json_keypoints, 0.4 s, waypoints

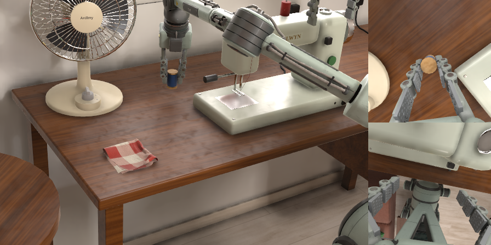R 479 39 1030, 0 0 -100, 0 -100 0, 116. L 733 348 830, 21 -11 -97, -47 -88 0, 28. Camera -593 1158 1533, 74 -48 -48, -52 -85 5
{"right": {"points": [479.4, 39.3, 1150.5, 479.5, 107.4, 1030.5, 479.4, -28.6, 1030.4]}, "left": {"points": [706.9, 361.7, 946.6, 721.3, 326.8, 830.2, 743.9, 369.6, 830.2]}}

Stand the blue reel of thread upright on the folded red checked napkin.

{"left": {"points": [611.8, 461.1, 969.1, 628.1, 430.3, 852.6, 646.6, 465.3, 852.6]}}
